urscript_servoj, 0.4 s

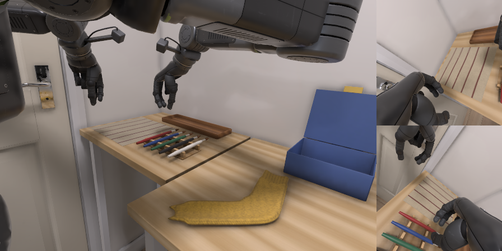R joints 55 77 -55 109 89 -55 -11, 441 -335 135, 0 0 -100, 78 62 0, 19, tips 15 30 124, 24 64 125, 6 64 125, -10 40 66, -21 39 60. L joints 90 -3 -93 94 53 -94 100, 432 -127 154, 0 0 -100, -100 -5 0, 38, tips 15 -21 124, 24 -73 125, 6 -73 125, -10 -40 66, -21 -39 60. Torso joints 328. Base. Camera -217 -301 273, 94 -15 -30, -15 -99 3
servoj([0.9599, 1.3515, -0.9682, 1.9066, 1.5508, -0.9593, -0.1904]) # right
rq_move(204) # right
set_thumb([0.015, 0.030, 0.124]) # right
set_index([0.024, 0.064, 0.125]) # right
set_middle([0.006, 0.064, 0.125]) # right
set_ring([-0.010, 0.040, 0.066]) # right
set_little([-0.021, 0.039, 0.060]) # right
servoj([1.5795, -0.0456, -1.6177, 1.6451, 0.9205, -1.6357, 1.7399]) # left
rq_move(155) # left
set_thumb([0.015, -0.021, 0.124]) # left
set_index([0.024, -0.073, 0.125]) # left
set_middle([0.006, -0.073, 0.125]) # left
set_ring([-0.010, -0.040, 0.066]) # left
set_little([-0.021, -0.039, 0.060]) # left
set_torso([0.328])
set_base([0.000, 0.000, 0.0000])

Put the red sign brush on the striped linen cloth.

servoj([0.9585, 1.3540, -0.9680, 1.9081, 1.5519, -0.9561, -0.1911]) # right
rq_move(206) # right
set_middle([0.006, 0.063, 0.125]) # right
servoj([1.5800, -0.0470, -1.6180, 1.6452, 0.9204, -1.6373, 1.7409]) # left
set_little([-0.021, -0.039, 0.059]) # left
set_base([0.005, 0.000, 0.0687])
